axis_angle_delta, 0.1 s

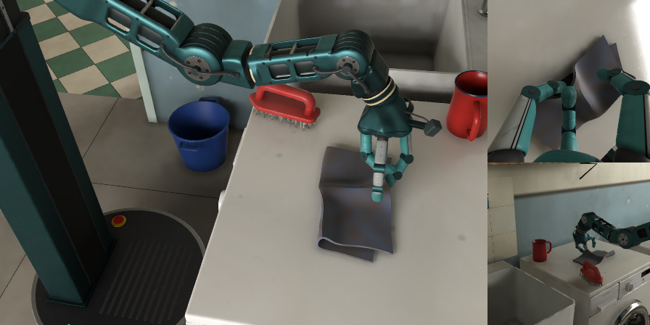R 706 -113 38, 3 -42 -91, -90 -41 16, 44, tips 0 -13 151, 50 29 152, 17 -10 117. Camera 672 -850 807, -20 68 -70, 97 22 -7

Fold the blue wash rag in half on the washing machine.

position: -0.3 -0.7 -1.0; rotation: 0.09 0.98 -0.16 0.1; gripper: 4.2; thumb: 0.0 0.2 -0.1; index: 0.0 0.0 0.0; middle: 0.0 0.0 0.0
